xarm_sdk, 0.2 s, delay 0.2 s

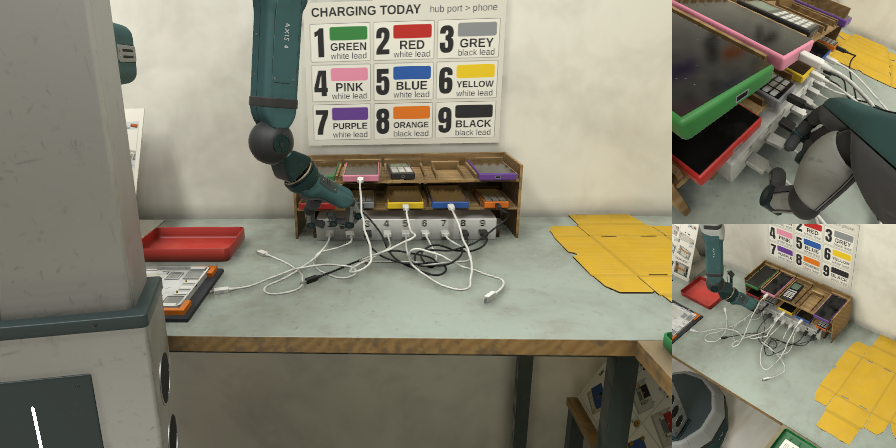R 292 -402 855, 41 3 -91, -8 -100 -6, 13, tips 18 28 107, 17 70 108, 6 43 74. Base. Camera -742 -263 1178, 95 -14 -29, -15 -99 -3
arm.set_servo_cartesian([292.3, -402.2, 855.5, -176.0, -23.8, -6.0])
arm.set_gripper_position(118)
arm.move_thumb(17.7, 28.2, 106.8)
arm.move_index(16.8, 69.7, 108.2)
arm.move_middle(5.9, 43.3, 74.4)
base.move(0.0, 0.0, 0.0)

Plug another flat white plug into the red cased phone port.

arm.set_servo_cartesian([282.1, -382.9, 867.2, -177.5, -21.9, -2.4])
arm.set_gripper_position(90)
arm.move_thumb(17.4, 28.2, 106.3)
arm.move_index(17.9, 64.1, 107.7)
arm.move_middle(5.7, 43.5, 74.3)
